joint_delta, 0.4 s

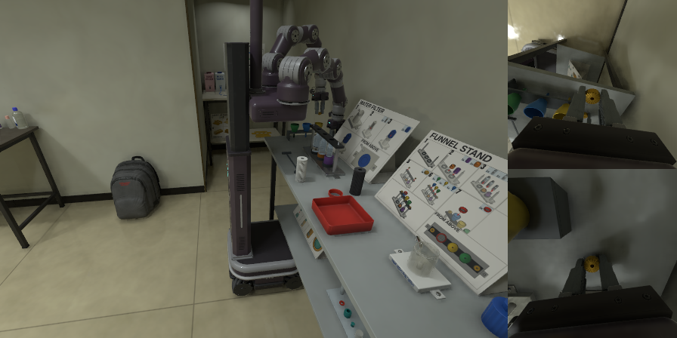R joints -42 78 14 47 0 40 122, 440 159 15, 0 0 -100, 98 18 -1, 27. L joints 32 37 37 78 16 33 -131, 420 370 128, 2 -17 -98, 100 9 0, 27. Torso joints 830. Base. Camera -237 -1137 533, 13 88 -46, 99 -15 0

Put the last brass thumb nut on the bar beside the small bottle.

R499374521587500515501492 L500499500501500500500490
